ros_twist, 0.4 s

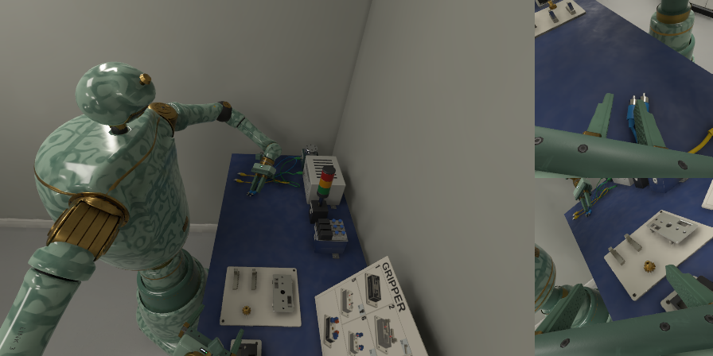R 319 -323 126, 24 83 -50, 88 -40 -24, 110. L 392 274 36, -36 -73 -58, -70 62 -35, 29. Base. Camera 418 -552 835, 2 75 -66, 100 0 3

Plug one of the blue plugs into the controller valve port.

right_twist: {linear: {x: 0.000, y: 0.000, z: 0.000}, angular: {x: 0.00, y: 0.00, z: 0.00}}
right_gripper: {position: 0.110}
left_twist: {linear: {x: -0.029, y: 0.027, z: -0.020}, angular: {x: 0.00, y: 0.00, z: 0.00}}
left_gripper: {position: 0.029}
cmd_vel: {linear: {x: 0.000, y: 0.000}, angular: {z: 0.000}}
